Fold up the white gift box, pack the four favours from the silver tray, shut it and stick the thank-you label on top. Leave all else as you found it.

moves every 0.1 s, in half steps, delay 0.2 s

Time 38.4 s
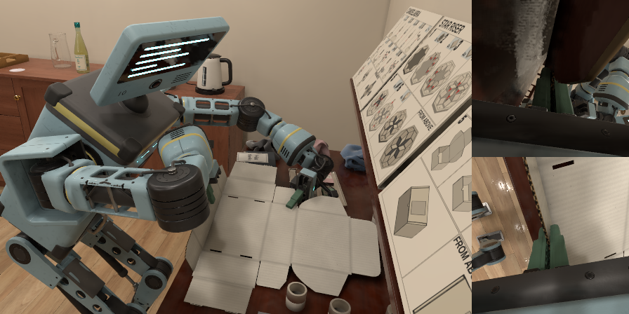C526 R486651477532593516592473473002e478595391 L543658482445522420495403476003e515615566

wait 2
R500500500503500500540
R500500500503500500540
R500500500500500500540
R500500500500500500529
hold
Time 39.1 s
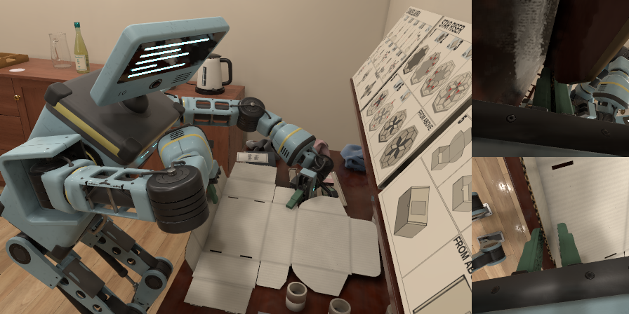C526 R486651477532593517592473473028e478595391 L543658482445522420495403477003e515615566

R500500500
R498496499499498502500
R495488496498498506500e496486499
R492482494495498509500
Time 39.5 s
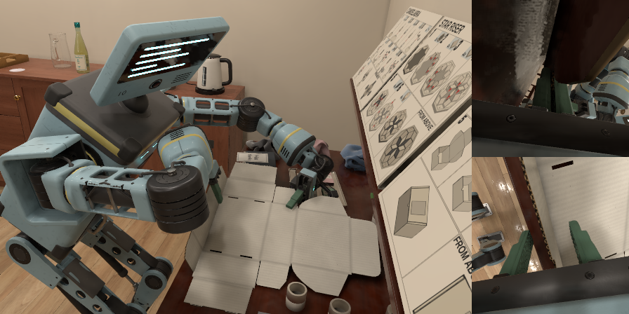C526 R486651477532593517592473473050e478595391 L543658482445522420495403477003e515615566

R491480492495498509500
R491478492495498512500
R491474492495498512500
R487476487494498513500
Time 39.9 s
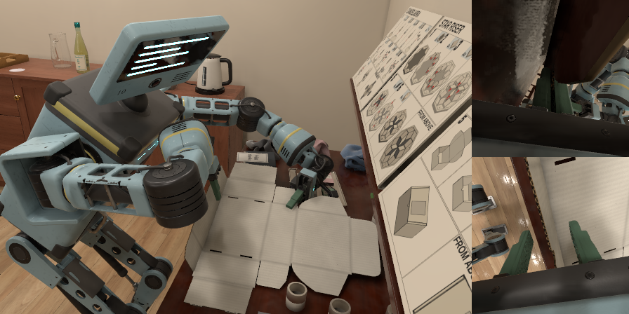C526 R485648476527595515594477475050e477592391 L543658482445522420495403477003e515615566

R485480474493498512500
R483488455491498514500
R481498435491500514500
R480506421491500514500e459506440
